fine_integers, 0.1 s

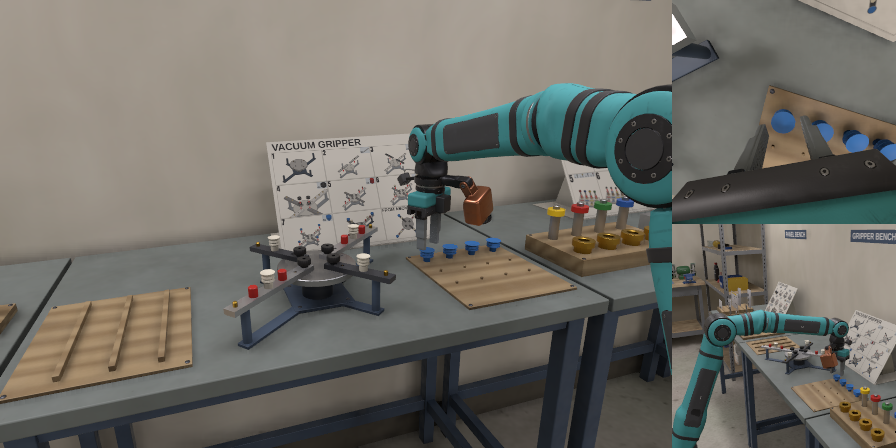R 818 -71 49, 0 0 -100, 44 -90 0, 45. Camera -25 487 412, 89 -35 -30, -37 -93 -2
81793,-7116,4925,-30592,-7118,8,4535

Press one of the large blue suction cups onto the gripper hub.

81816,-7043,4898,-30594,-7121,9,4535
